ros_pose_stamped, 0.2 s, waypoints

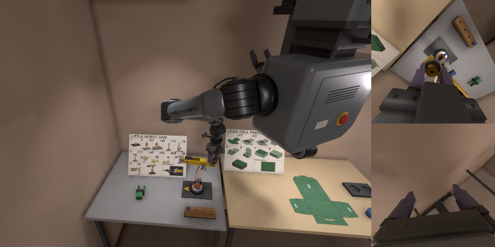R 502 -247 840, 68 0 73, 0 100 0, 94. L 358 90 274, 2 3 -100, -16 99 3, 39. Base. Camera -361 591 1017, 79 -35 -50, -40 -92 1
right_pose: {position: {x: 0.5024, y: -0.2472, z: 0.8403}, orientation: {x: 0.002, y: 0.366, z: 0.000, w: 0.930}}
right_gripper: {position: 0.0940}
left_pose: {position: {x: 0.3577, y: 0.0901, z: 0.2736}, orientation: {x: -0.080, y: 0.997, z: 0.014, w: 0.010}}
left_gripper: {position: 0.0388}
base: {forward: 0.0000, left: 0.0000, turn_left: 0.000}

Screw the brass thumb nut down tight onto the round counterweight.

right_pose: {position: {x: 0.5024, y: -0.2474, z: 0.8406}, orientation: {x: 0.002, y: 0.366, z: 0.000, w: 0.931}}
left_pose: {position: {x: 0.3582, y: 0.0892, z: 0.2736}, orientation: {x: -0.323, y: 0.946, z: 0.010, w: 0.014}}
